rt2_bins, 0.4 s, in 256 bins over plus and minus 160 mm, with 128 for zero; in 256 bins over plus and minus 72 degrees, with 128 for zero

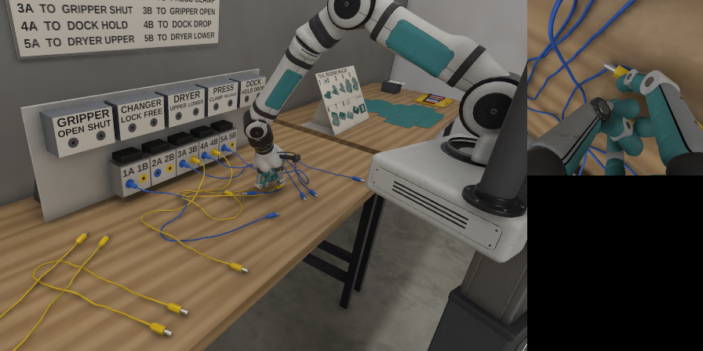R 606 88 31, 12 -49 -87, 40 82 -41, 32, tips 0 29 99, 15 -5 146, 16 22 108, -10 13 147, 14 5 118. Base. Camera -252 791 593, 71 -54 -45, -57 -82 9

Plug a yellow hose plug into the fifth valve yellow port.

0 127 128 127 128 128 128 204 128 128 128 129 128 129 128 128 128 128 128 128 128 128 128 128 128 128
